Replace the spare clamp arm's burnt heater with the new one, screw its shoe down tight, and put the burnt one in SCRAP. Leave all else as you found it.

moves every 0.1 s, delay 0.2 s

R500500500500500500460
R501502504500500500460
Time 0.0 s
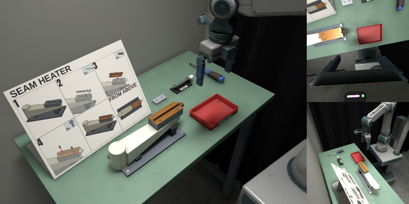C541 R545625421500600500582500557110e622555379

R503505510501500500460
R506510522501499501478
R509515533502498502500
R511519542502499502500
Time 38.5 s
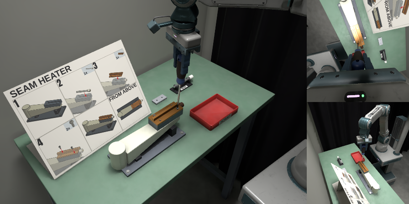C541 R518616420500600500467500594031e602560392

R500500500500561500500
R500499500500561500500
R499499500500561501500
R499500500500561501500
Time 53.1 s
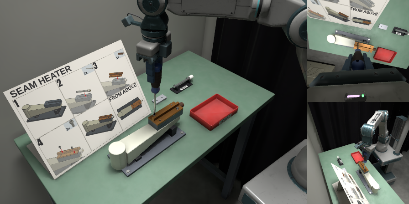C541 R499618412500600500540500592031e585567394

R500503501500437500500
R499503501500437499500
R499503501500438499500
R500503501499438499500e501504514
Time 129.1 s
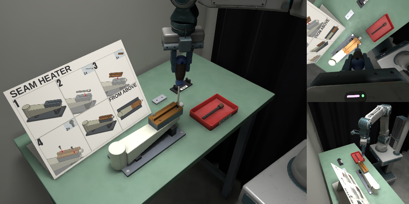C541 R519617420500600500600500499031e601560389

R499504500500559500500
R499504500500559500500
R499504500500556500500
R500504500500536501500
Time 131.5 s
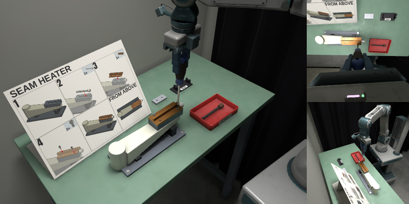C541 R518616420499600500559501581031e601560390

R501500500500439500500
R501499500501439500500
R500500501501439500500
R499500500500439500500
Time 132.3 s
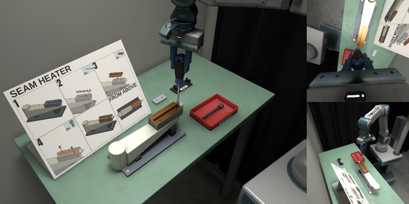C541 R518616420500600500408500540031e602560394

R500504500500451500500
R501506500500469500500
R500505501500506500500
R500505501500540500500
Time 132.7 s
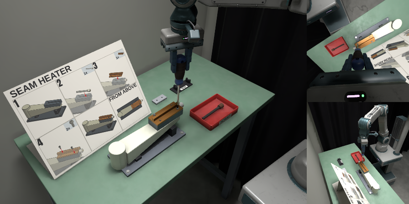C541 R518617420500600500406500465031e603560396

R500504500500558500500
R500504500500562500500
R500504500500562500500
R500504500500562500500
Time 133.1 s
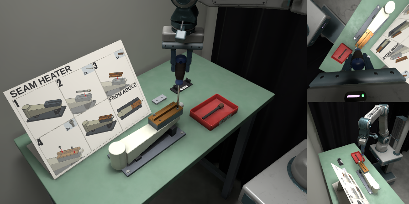C541 R518617420500600500402500520031e603560394

R500504500500562500500
R500505500499562500500
R500505500499563500500
R499504500499563500500
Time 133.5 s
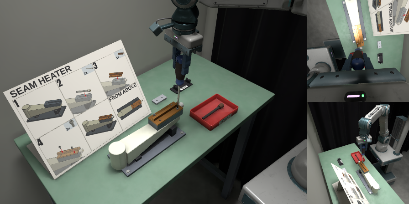C541 R518617420499600500454500589031e602560392

R499504500499562500500
R499504500499562500500
R499504500500562500500
R499504500500562500500
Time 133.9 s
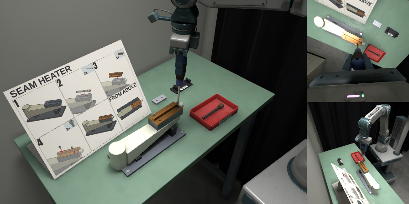C541 R519617420499600500541500591031e602560391

R500504500500562500500
R500504500500563501500
R500504500500563501500
R499504501499562500500
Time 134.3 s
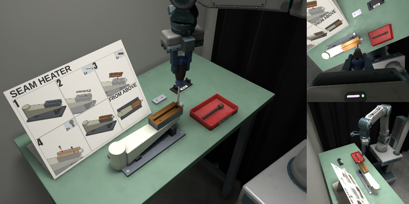C541 R519617420499600500597500526031e601560390

R499504501499562500500
R499504500500562500500
R500504499500562500500
R500504500500558500500
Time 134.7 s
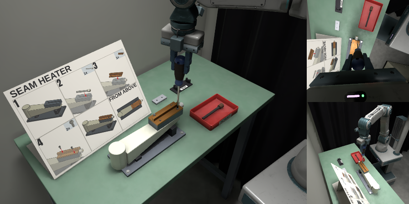C541 R518617420500600500580500440031e600560388

R500504500500538500500
hold
R500504500500504500500
hold
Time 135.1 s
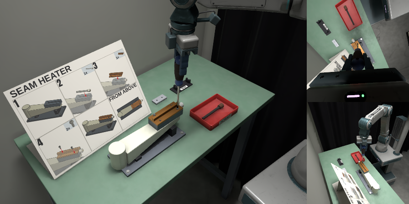C541 R518617419500600501527501404031e600559387

hold
R499501501500513500500
R499498501500519500500
R500497501500494500500
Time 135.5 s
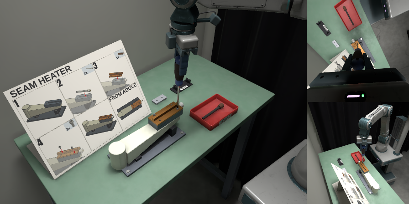C541 R518617419500600501524501403031e600559387

R501497500500460501500
R501498500500443501500
R500499500500440500500
R500500500500439500500
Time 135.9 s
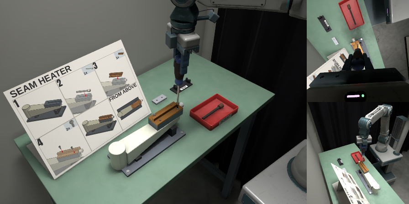C541 R518616420499600500548501412031e600560387

R500500500500439500500
R501499500500439500500
R500499499501439500500
R500500500500439500500
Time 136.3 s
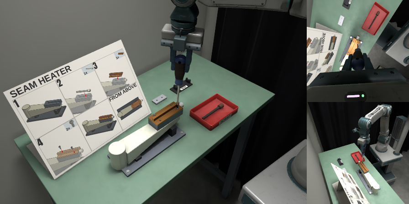C541 R518616420499600500598501482031e601559389

R501500500500439500500
R500500501500439500500
R500499500501439500500
R500500500501439500500
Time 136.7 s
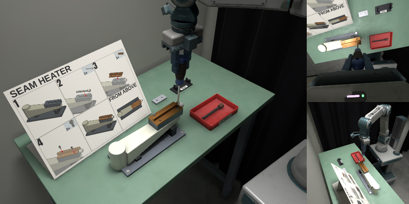C541 R519616420499600500576501565031e601560390

R500500500500439500500
R500500501500439500500
R500500501500439500500
R501500500500439500500
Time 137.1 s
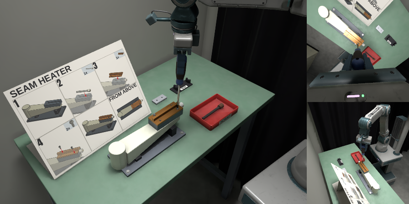C541 R518616420499600499496501600031e602560391

R500500500501439500500
R500500500501439500500
R500499500500439500500
R501499500500439500500
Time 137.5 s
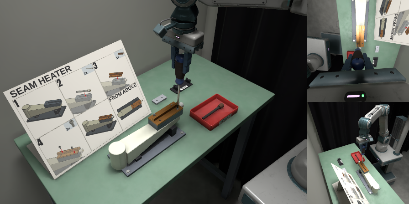C541 R518616420500600500420500560031e602560393

R500500500500441500500
R500504500500451500500
R500506500500469500500
R500505500500506500500
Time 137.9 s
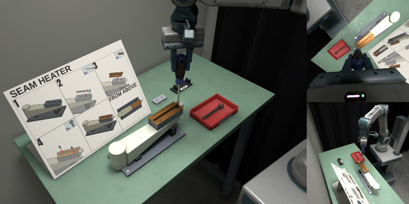C541 R518616420500600500403500477031e603560395

R500504500500540500500
R500504500500558500500
R500504500500562500500
R500504500499562500500
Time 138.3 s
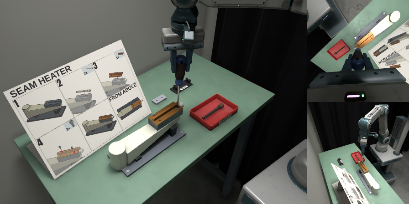C541 R518617420500600500400500498031e603560395

R500504500499562500500
R500504500499562500500
R500504500499562500500
R499504500499563500500
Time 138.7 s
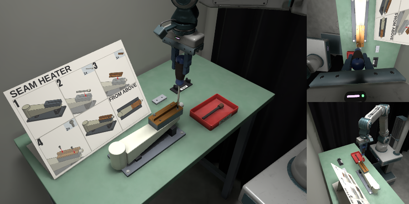C541 R518617420499600500436500576031e602560393

R500504500499563500500
R500504500499562500500
R500504500499562500500
R499504499500562500500
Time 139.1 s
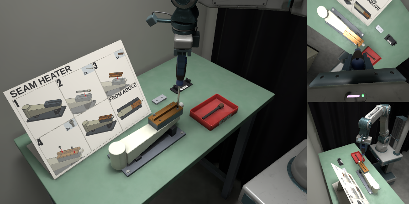C541 R519617420499600500520500598031e602560391

R499504499500563500500
R499504500499563500500
R499504501499562500500
R499504500499562500500
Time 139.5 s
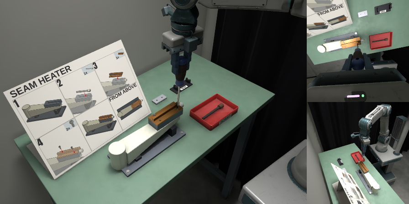C541 R519617420499600501589500546031e601559390

R500504500500562500500
R500504500500563501500
R500504500500563500500
R499504500500562500500
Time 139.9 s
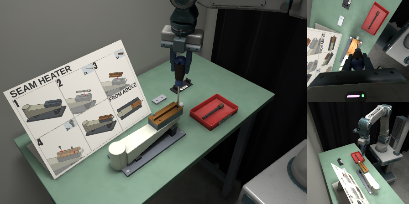C541 R519617420500600500592500460031e600560389

R499504501500558500500
R500504501500538500500
hold
hold
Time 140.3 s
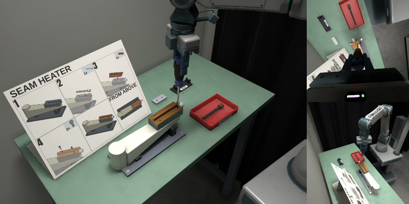C541 R518617420500600500532500405031e600560387

R500504500500501500500
R500503500500503500500
R500500500500514500500
R500497500500519500500
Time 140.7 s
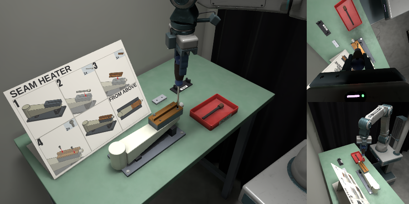C541 R518617420500600500526500404031e600560387

R500497500500493500500
R500497499500460500500
R500499500500443500500
R500499500500439500500
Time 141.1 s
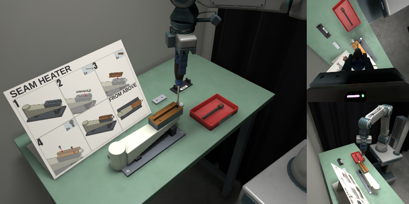C541 R518616419500600500528500404031e600560387

R500499500500439500500
R500500500500439500500
R501500500500439500500
R501500500500439500500
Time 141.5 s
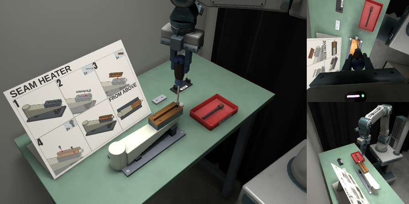C541 R518616419500600500592500461031e600560388

R501499500500439500500
R500500500500439500500
R500500500500439500500
R501500501500439500500
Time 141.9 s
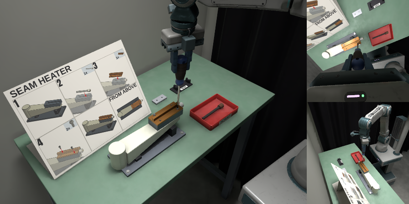C541 R519616420499600500588501547031e601559389

R501500501500439500500
R500499500500439500500
R500499500500439500500
R500500500500439500500
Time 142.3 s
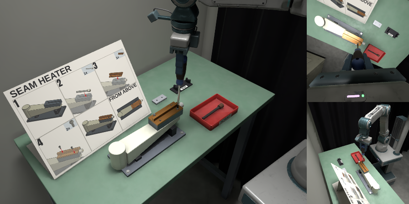C541 R519616420500600499518501598031e602560391

R500500501501439500500
R500500501501439500500
R500500500500439500500
R500500500500439500500
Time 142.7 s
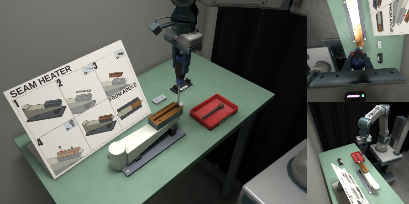C541 R518616420500600500435500576031e602560392

R499500500500439500500
R499500500500441500500
R500503500500452500500
R501506500500469500500
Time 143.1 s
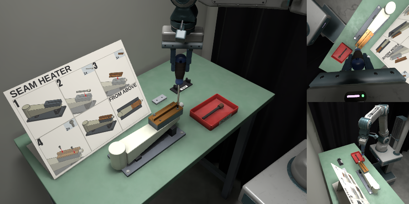C541 R518616420500600500400500497031e602560394

R500505500500505500500
R500505501500540500500
R500505500499558500500
R500504500500562500500
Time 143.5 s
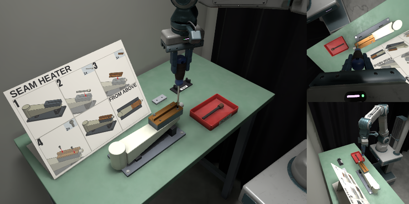C541 R518617420500600500403500477031e603560395

R500504500500562500500
R500504500499562500500
R500504500499562500500
R500504500499562500500
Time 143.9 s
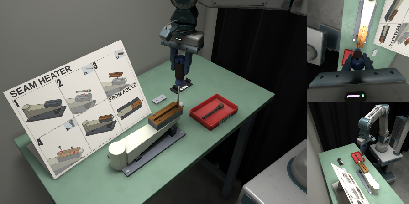C541 R518617420500600500420500560031e602560393

R500504500499562500500
R500504500499563500500
R500504500499563500500
R499504499500562500500
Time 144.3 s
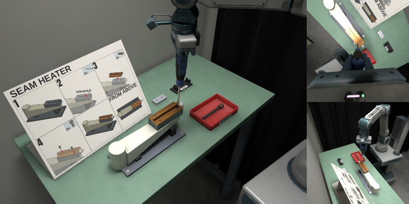C541 R519617420499600500497500600031e602560392

R500504499500562500500
R500504500499562500500
R500504500499562500500
R499504500499562500500
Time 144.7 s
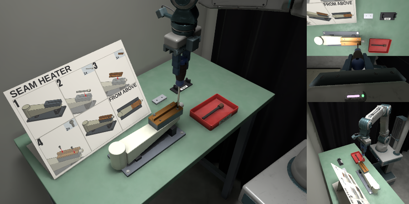C541 R519617420499600500576500565031e601559390

R499504500500562500500
R499504500500562500500
R500504500500563500500
R500504501500563500500
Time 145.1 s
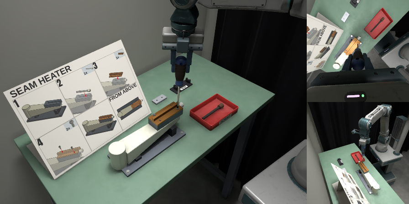C541 R519617420500600501598501481031e601559389

R500504501500562500500
R499504501500558500500
R500504501500537500500
R500504500500515500500
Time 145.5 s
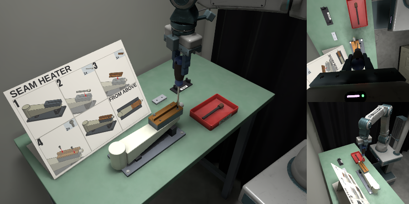C541 R518617420500600500547500412031e600560387

hold
hold
R500501501500513500500
R500497501500520500500
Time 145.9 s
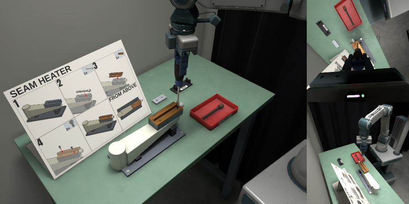C541 R518617420500600500526500404031e600559387

R500497501500494500500
R501497500501460500500
R500499499501443500500
R500499499500439500500
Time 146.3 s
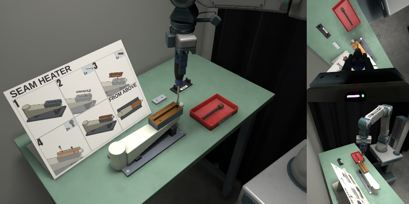C541 R518617420500600500528500404031e600560387

R500500500500439500500
R501500501500439500500
R500500500500439500500
R500500500500439500500
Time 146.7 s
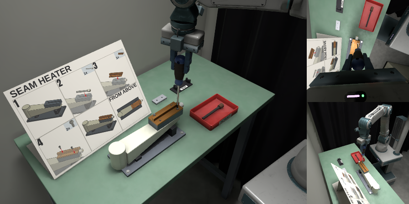C541 R518616420499600501592501461031e601559388

R500500500500439499500
R501499500500439499500
R501499500500439500500
R500499500500439500500
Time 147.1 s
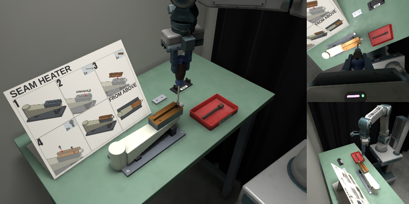C541 R519616420500600500588500547031e601560389

R500500500500439500500
R500500500500439500500
R501500500500439500500
R501500500500439500500
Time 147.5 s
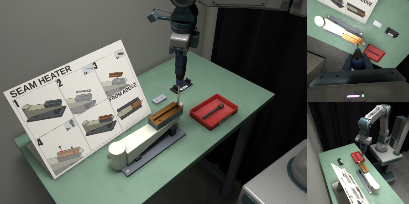C541 R518616420500600500518500598031e601560391

R500500500500439500500
R500500500500439500500
R500499500500439500500
R500499501500439500500
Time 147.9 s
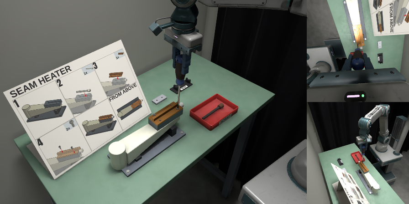C541 R518616420500600499435501576031e602560392

R499500501500439501500
R499501500500441501500
R500504499500452500500
R500506499500469500500
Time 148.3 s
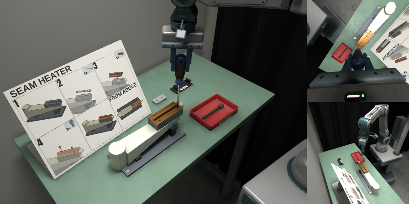C541 R518616420500600500400500497031e602560394

R500505499500505500500
R501505500500540500500
R500504500499558500500
R500504500499562500500
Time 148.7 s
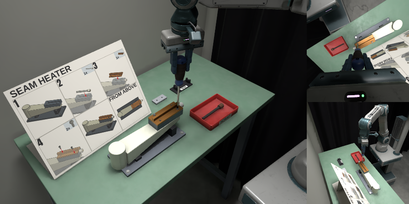C541 R518617420500600500403500477031e603560395

R500504500499562500500
R500504500499562500500
R500504500499562500500
R500504500499562499500
